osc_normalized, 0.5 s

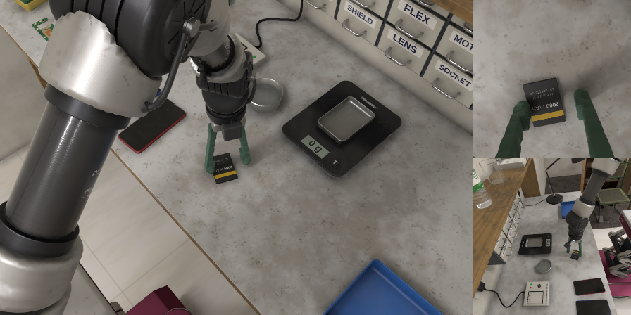R 498 151 25, 0 0 -100, 91 -42 0, 58. Camera 179 -234 808, 36 41 -84, 75 -67 0

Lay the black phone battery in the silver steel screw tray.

[-0.054, 0.024, -0.021, -0.003, -0.002, 0.000, -0.33]
